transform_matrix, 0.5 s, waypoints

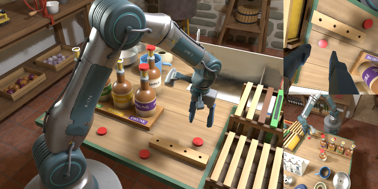R 343 -408 128, 3 8 -100, 36 93 9, 54. Base. Camera -410 -293 829, 79 9 -61, 8 -100 -4
matrix: -0.934 0.356 0.027 0.343 0.357 0.930 0.083 -0.408 0.004 0.087 -0.996 0.128; gripper: 0.054
base: 0.000 0.000 0.000

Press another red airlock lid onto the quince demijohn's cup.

matrix: -0.934 0.357 0.029 0.341 0.358 0.931 0.075 -0.410 0.000 0.080 -0.997 0.050
